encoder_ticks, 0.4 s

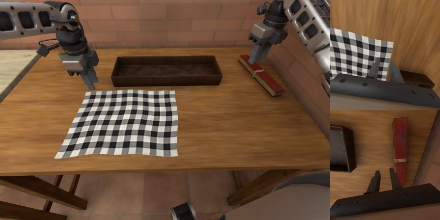R joints 56 54 -26 65 55 -111 -7, 481 -503 96, 0 -1 -100, 1 -100 1, 26. L joints 101 3 -126 47 -56 73 -74, 584 78 61, 0 -1 -100, 95 -32 0, 28. Torso joints 346. Base. Head -19 50. Camera 112 -25 414, 60 -21 -77, -32 -95 0
2686,2659,1748,2791,2677,785,1973,26,3192,2087,610,2580,1406,2875,1205,28,346,0,0,2048,1833,2622

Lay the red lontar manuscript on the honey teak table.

2723,2660,1711,2658,2664,851,1945,96,3192,2087,610,2580,1406,2874,1205,28,347,0,0,2048,1833,2622
